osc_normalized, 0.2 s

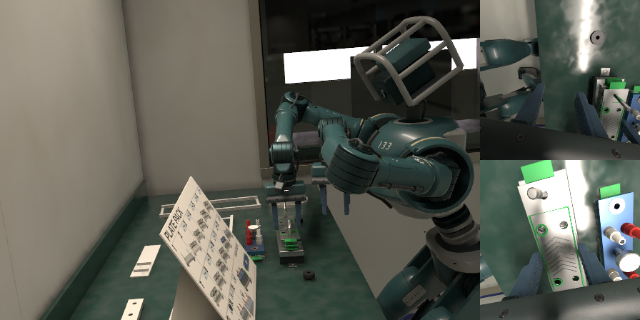R 386 2 859, 0 0 -100, 100 1 0, 51. L 266 124 933, 0 0 -100, 97 -24 0, 44. Base. Camera 461 1409 1365, 3 -98 -21, -100 -1 -8

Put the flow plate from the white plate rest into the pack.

[-0.004, 0.004, -0.014, 0.001, 0.001, -0.005, 0.25, 0.000, 0.000, 0.000, 0.000, 0.000, 0.000, 0.20, 0.000, 0.000, 0.000]
